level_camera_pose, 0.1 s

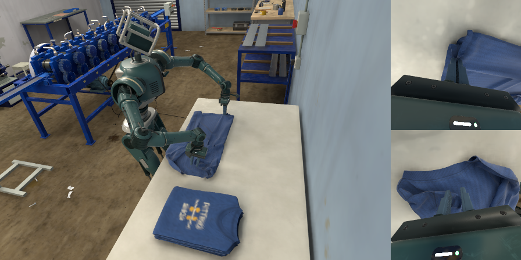R -72 975 1044, -17 98 4, -95 -18 27, 22. L 149 988 1578, -5 98 -17, -27 -18 -95, 3. Base. Camera 1817, -4 58 81, 100 7 0
R482744511483598504405482527022 L537747644495598483473482405003 B500500500

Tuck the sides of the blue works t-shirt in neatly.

R481738511484599504405484527022 L537747644495598483473482406000
